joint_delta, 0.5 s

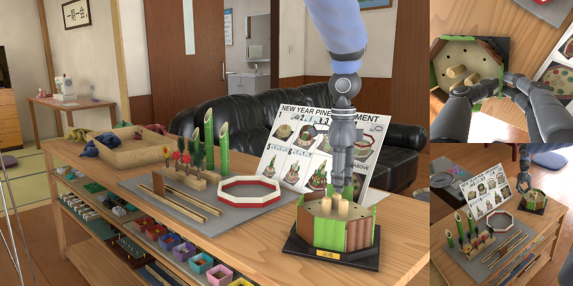R joints 76 48 -105 68 -65 0 91, 815 -544 117, -3 -2 -100, 94 35 -4, 2, tips 0 -13 176, 15 11 178, -15 11 178. Torso joints 932. Camera -19 -967 476, 66 71 -25, 73 -69 -4

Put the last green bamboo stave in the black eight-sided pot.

R482514508516541485499498t500514493i500490495m500487494
